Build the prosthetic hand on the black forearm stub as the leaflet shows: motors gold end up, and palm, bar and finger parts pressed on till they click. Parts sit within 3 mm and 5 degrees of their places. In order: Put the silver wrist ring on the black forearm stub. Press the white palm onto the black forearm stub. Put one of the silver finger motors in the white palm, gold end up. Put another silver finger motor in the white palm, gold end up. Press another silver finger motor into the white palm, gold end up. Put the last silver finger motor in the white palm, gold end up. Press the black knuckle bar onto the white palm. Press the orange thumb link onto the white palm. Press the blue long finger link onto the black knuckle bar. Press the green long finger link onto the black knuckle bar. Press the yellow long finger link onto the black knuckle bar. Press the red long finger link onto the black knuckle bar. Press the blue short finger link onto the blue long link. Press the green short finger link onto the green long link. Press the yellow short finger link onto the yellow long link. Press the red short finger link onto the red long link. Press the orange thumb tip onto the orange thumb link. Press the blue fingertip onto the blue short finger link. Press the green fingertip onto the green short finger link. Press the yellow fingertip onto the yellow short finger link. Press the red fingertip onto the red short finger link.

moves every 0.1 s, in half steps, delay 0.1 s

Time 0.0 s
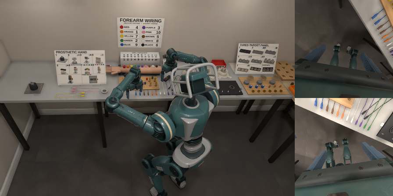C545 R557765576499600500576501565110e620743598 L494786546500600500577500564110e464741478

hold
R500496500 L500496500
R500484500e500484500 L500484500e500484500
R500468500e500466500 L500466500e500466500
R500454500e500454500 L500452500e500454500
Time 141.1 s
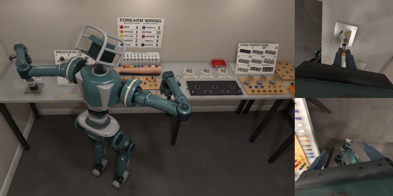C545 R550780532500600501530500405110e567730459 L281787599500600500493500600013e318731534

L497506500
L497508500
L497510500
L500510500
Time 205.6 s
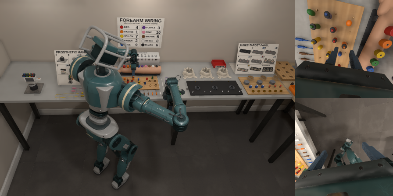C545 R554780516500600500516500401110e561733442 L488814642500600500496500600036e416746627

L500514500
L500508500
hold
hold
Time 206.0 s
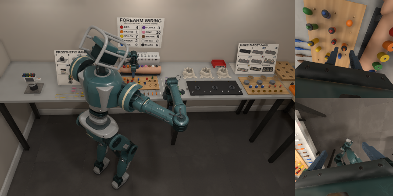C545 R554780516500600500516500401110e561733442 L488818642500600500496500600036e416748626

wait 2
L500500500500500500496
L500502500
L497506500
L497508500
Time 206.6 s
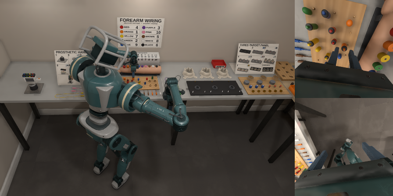C545 R554780516500600500516500401110e561733442 L488818642500600500496500600032e416748626

L499510501
L500510500
L500512500
L500510500
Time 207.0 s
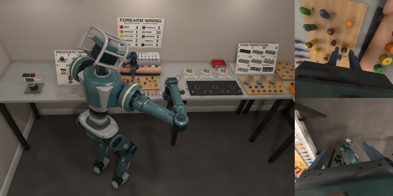C545 R554780516500600500516500401110e561733442 L488820642500600500496500600032e416749626

L500510500
L500512500
L500512500
L500512500
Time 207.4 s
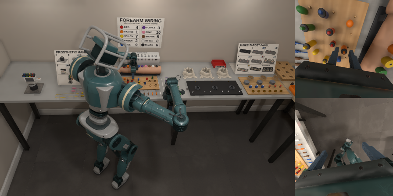C545 R554780516500600500516500401110e561733442 L488823642500600500496500600032e417750626

L500512500
L500510500
L501510501
L501512501
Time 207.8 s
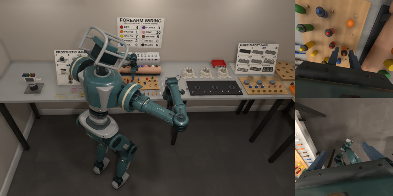C545 R554780516500600500516500401110e561733442 L488825642500600500496500600032e417751625

L500512500
L500510500
L500508500
L500506500
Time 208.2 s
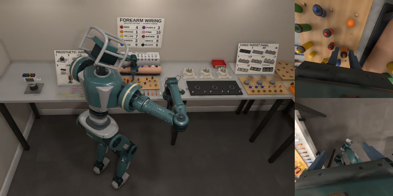C545 R554780516500600500516500401110e561733442 L488827642500600500496500600032e418752625

L499504499
hold
hold
hold
L500500500500500500468
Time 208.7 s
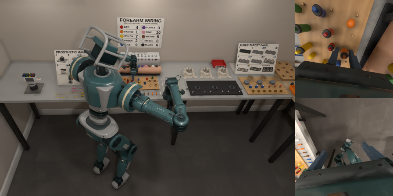C545 R554780516500600500516500401110e561733442 L488828642500600500496500600032e418753625

hold
hold
hold
hold
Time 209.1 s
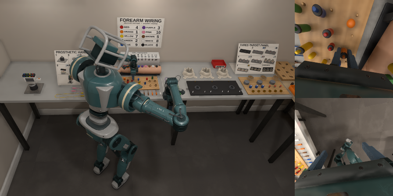C545 R554780516500600500516500401110e561733442 L488828642500600500496500600020e418753625

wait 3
L501496501
L500490503
L500482500
L500478500
L500476500
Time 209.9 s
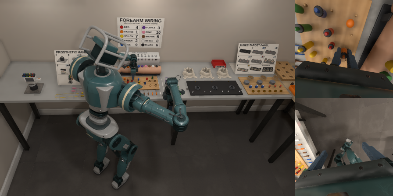C545 R554780516500600500516500401110e561733442 L488825642500600500496500600020e417752625

L500476500
L500482500
L500486500
L500478500
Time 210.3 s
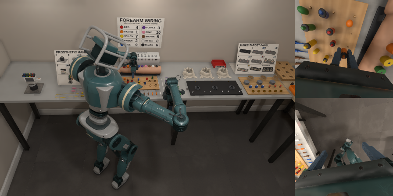C545 R554780516500600500516500401110e561733442 L488821642500600500496500600020e416749626

L499462499
L492446497
L480436494
L456436493
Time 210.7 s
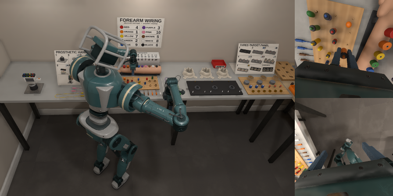C545 R554780516500600500516500401110e561733442 L487812642501600500496500600020e415746627

L434444487
L417456484
L410464482
L410470482
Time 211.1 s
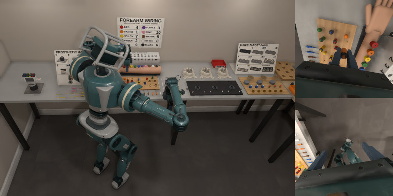C545 R554780516500600501516500401110e561733442 L472801639501600501496499600020e400740629

L410472482
L408472481
L408470478
L408472478
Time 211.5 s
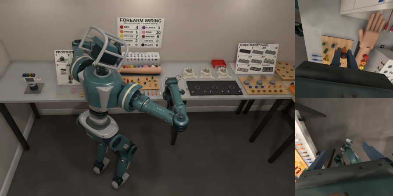C545 R554780516500600501516500401110e561733442 L453794635501600501496499600020e380737626

L408474481
L407474485
L405474487
L405476487
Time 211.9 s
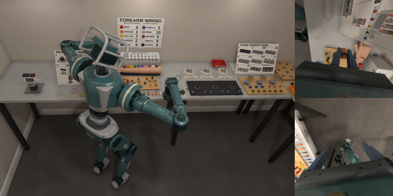C545 R554780516500600501516500401110e561733442 L433788632501600500496500600020e362735617

L405478489
L407482491
L407482494
L405482492
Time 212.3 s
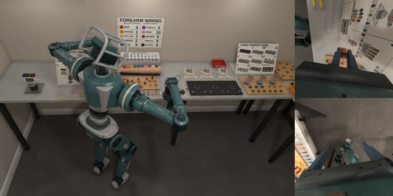C545 R554780516500600501516500401110e561733442 L413784629501600500496500600020e345733603

L404482491e447502420
L405484489
L408488487
L407490485
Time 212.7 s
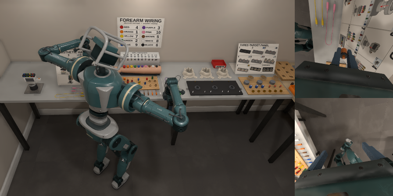C545 R554780516500600500516500401110e561733442 L392780628501600500496500600020e333733585

L404494482e471506416
L404496480499498501500
L405496478
L404496477e492506421
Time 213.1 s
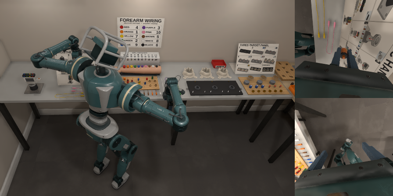C545 R554780516500600501516500401110e561733442 L372779624501600500496500600020e327733567

L404498474500498500500
L404500471500496500500
L405502470e500504429
L407502468
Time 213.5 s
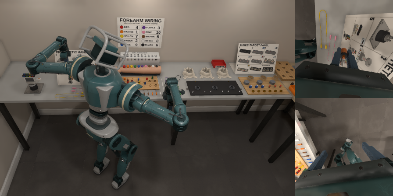C545 R554780516500600500516500401110e561732442 L351779618501600500494500600020e325734550

L408504467499498501500
L407506468e507504453
L407510471
L407510474
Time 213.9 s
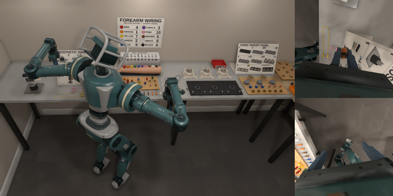C545 R554780516500600501516500401110e561733442 L331780611501600499493501600020e326735538

L408510475501498501500e504502479
L408512475
L408514475
L414514478e500500500
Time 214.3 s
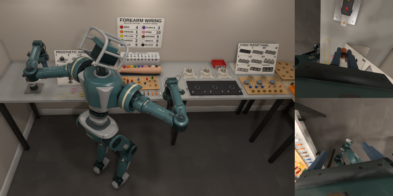C545 R554780516500600501516500401110e561733442 L311782606501600500492500600020e327735533

L424514480
L442510484
L459504487
L480502494
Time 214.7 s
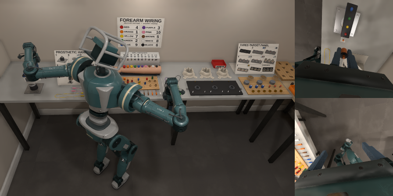C545 R554780516500600501516500401110e561733442 L297785602501600500492500600020e327735533

hold
hold
hold
L500500500
hold
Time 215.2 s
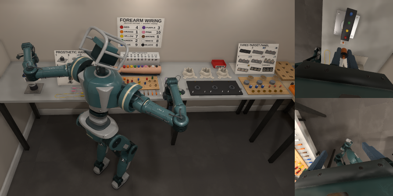C545 R554780516500600500516500401110e561733442 L295785601500600500492500600020e327735534

hold
L500504500
L500508500
L500514500
L501518499e501514499
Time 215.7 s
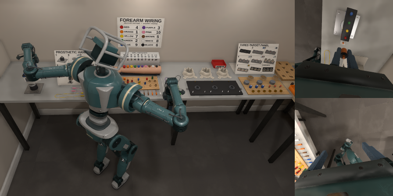C545 R554780516500600500516500401110e561733442 L295786601500600500492500600020e327735534

L500520497
L500524497
L499524499
L499522499
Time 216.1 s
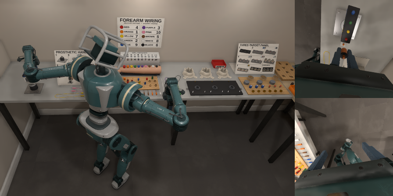C545 R554780516500600500516500401110e561732442 L295791601501600500492500600020e327738533

L500522497
L501522499
L500520500
L500520500
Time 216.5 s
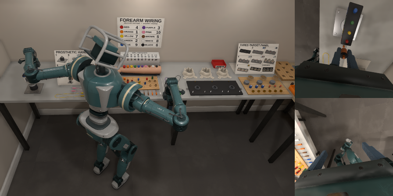C545 R554780516500600500516500401110e561732442 L295796601500600500492500600020e328739533

L500516500
L500510500
hold
L501502499
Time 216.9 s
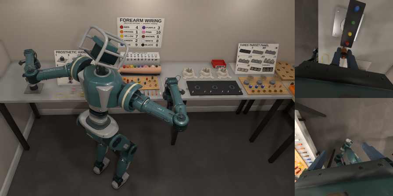C545 R554780516500600500516500401110e561732442 L295798601500600500492500600020e328740533

hold
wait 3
L499502499
hold
L500504500
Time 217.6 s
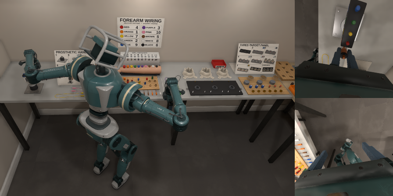C545 R554780516500600500516500401110e561732442 L295799601500600500492500600020e328740533

L500506500
L500506500
L500506500e500510503
L501506501
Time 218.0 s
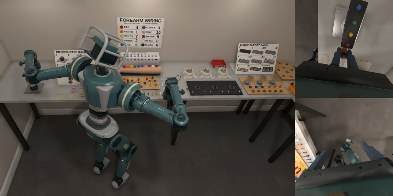C545 R554780516500600500516500401110e561732442 L295800600500600500492500600020e328741533

L501506501
L500506500
L501506499
L501506499
